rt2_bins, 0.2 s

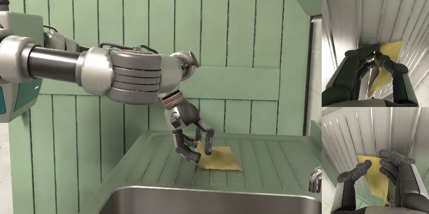R 600 -82 51, 47 -12 -88, -86 19 -48, 17, tips 0 -18 144, 23 17 146, 0 17 147, -23 16 146. L 609 133 26, 49 -4 -87, 87 -7 49, 1, tips 0 9 145, 23 0 144, 0 -9 147, -23 -1 146. Base. Camera 435 -1210 380, 5 98 -18, 100 -5 1

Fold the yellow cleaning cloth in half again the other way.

0 129 123 117 127 129 112 224 128 128 128 128 128 128 128 127 127 128 128 128 128 128 128 128 128 128 254 128 128 128 128 128 128 128 128 128 128 128 128 128 128 128
